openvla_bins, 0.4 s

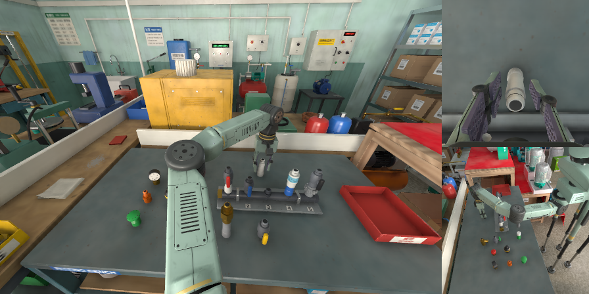R 183 87 721, 0 84 54, 100 3 -5, 45. Base. Camera 515, 0 -84 -54

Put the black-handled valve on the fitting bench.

128 126 127 128 128 128 99 128 128 128
